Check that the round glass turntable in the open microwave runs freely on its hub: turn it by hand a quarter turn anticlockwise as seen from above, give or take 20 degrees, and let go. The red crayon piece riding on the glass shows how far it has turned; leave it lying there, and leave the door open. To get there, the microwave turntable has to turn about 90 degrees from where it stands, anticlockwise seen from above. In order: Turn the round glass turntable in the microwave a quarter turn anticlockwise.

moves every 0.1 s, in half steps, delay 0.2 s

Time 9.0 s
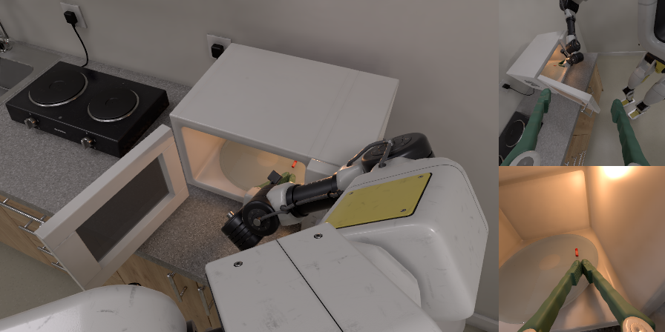C549 R516703416543537582589500454000e553621350 L381619344575565514480543412124e289591272

R498480499
R484468485499496502500
R468466465498490503540
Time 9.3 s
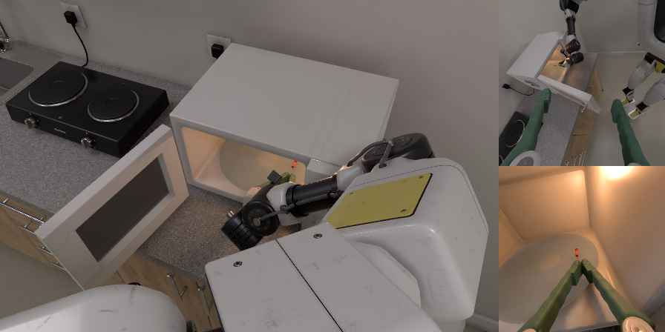C549 R516703416543537582589500454000e553621350 L381619344575565514480543412124e289591272

R454468449497488505540e513484499
R446470440497486505540
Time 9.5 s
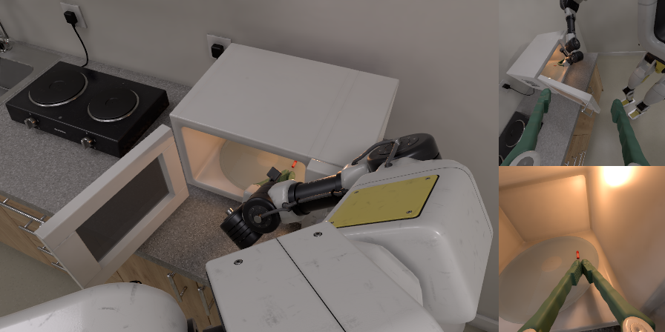C549 R514700415542538582589500455000e555621349 L381619344575565514480543412124e289591272

R440474431496486507540
R437474427495488508540
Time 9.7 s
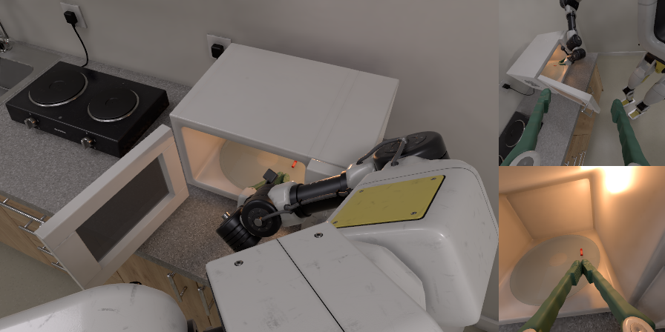C549 R510696409537540584591501459000e557619349 L381619344575565514480543412124e289591272

R440476431495488508540
R444480439495488508540
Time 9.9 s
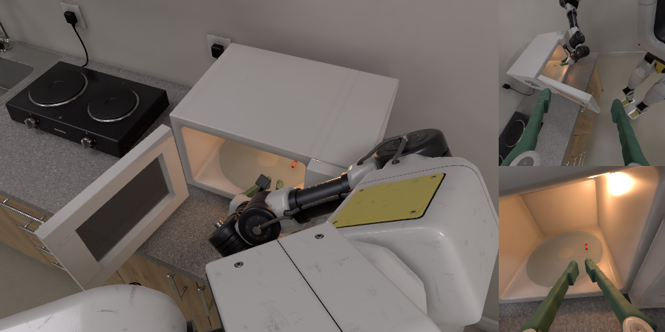C549 R503693402532542585593503464021e557618348 L381619344575565514480543412124e289591272

R458488454497490505540
R475494472498494503540
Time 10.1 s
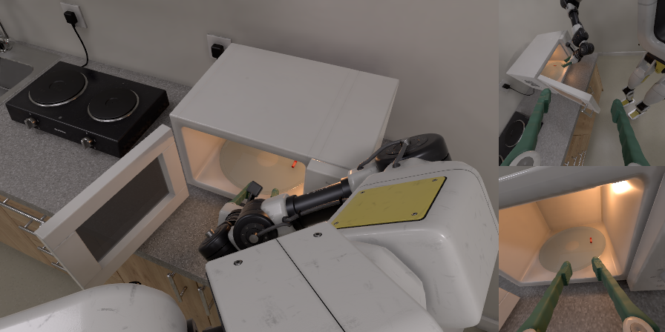C549 R497690394526545585595505468050e557620348 L381619344575565514480543412124e289591272

R489498488499498502540
R497498498500500500531
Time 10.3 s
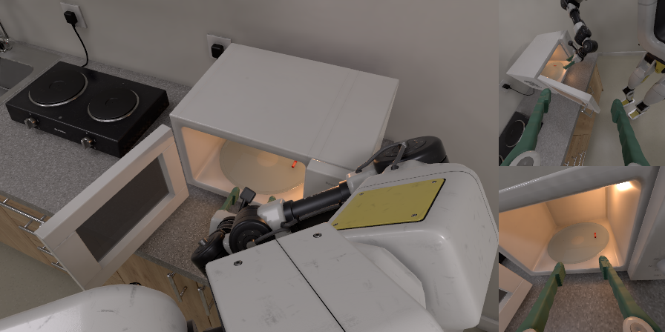C549 R492689389522547586596507472079e556621348 L381619344575565514480543412124e289591272

R500500500
hold
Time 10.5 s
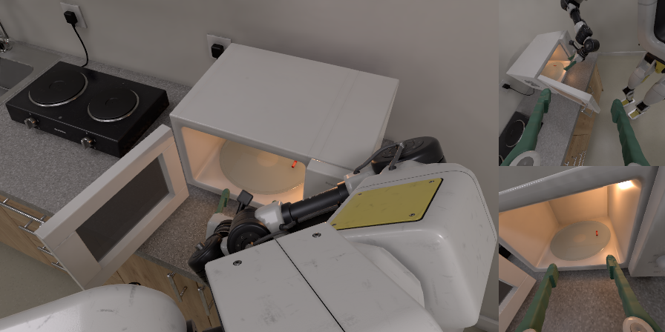C549 R490688387521547586596508472107e556621348 L381619344575565514480543412124e289591272

hold
hold
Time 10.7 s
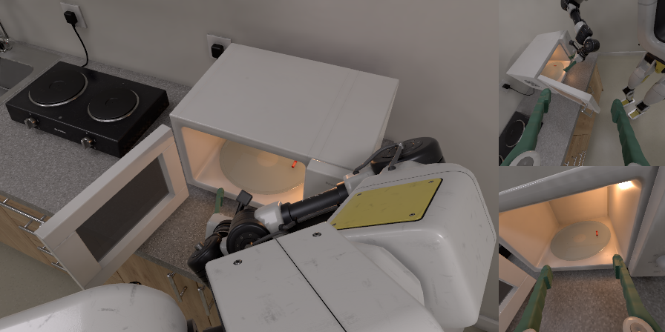C549 R490688387521547586596507473124e556622348 L381619344575565514480543412124e289591272

hold
hold
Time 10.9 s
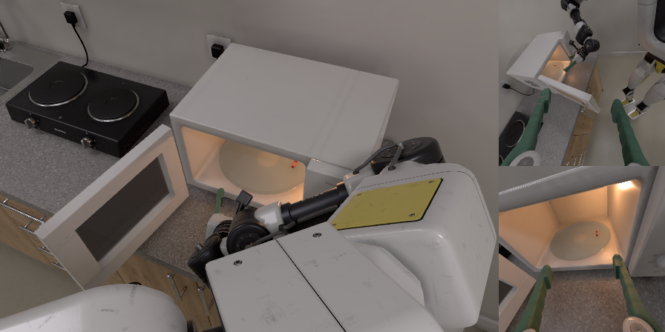C549 R490688387521547586596507473124e556622348 L381619344575565514480543412124e289591272

hold
hold
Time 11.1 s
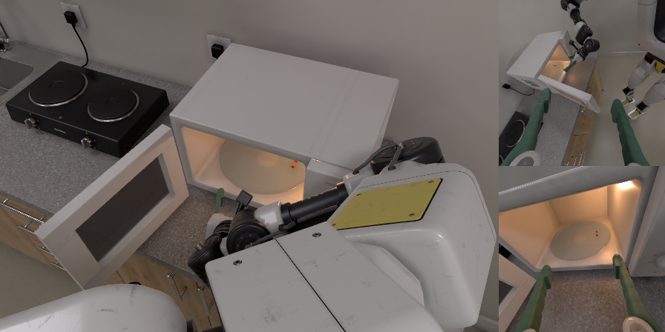C549 R490688387521547586596507473124e556622348 L381619344575565514480543412124e289591272

hold
hold
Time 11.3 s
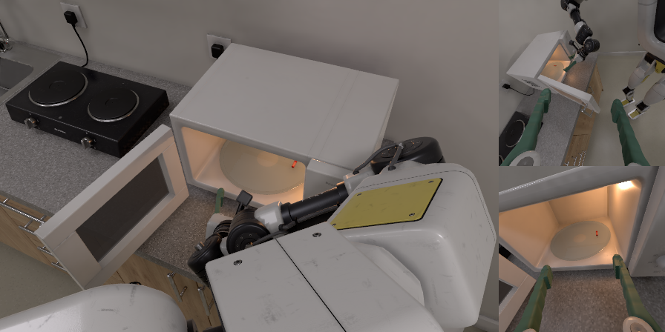C549 R490688387521547586596507473124e556622348 L381619344575565514480543412124e289591272

hold
hold
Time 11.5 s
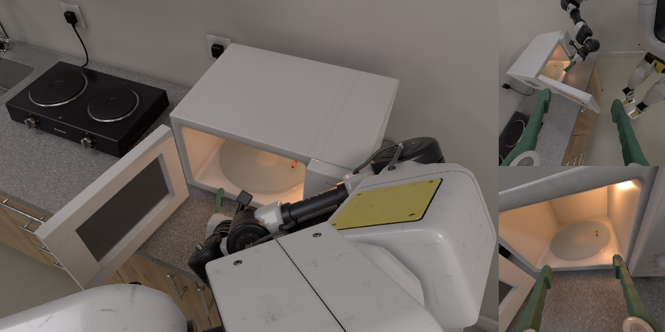C549 R490688387521547586596507473124e556622348 L381619344575565514480543412124e289591272

done
